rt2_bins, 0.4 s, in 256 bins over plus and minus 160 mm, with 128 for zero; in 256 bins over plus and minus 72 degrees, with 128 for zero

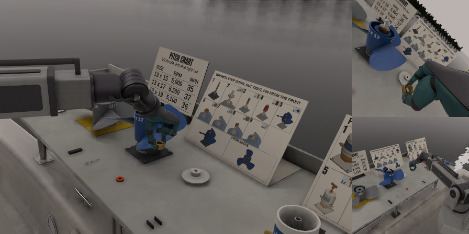R 568 -363 988, 0 0 -100, 98 -19 0, 6, tips 15 27 122, 16 63 122, 7 32 70, -8 29 65, -17 31 57. Base. Camera -207 -883 1470, 79 48 -39, 53 -85 4

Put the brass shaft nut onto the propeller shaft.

0 153 154 184 128 128 138 255 128 128 128 128 128 128 128 128 128 128 128 128 128 128 128 128 128 128
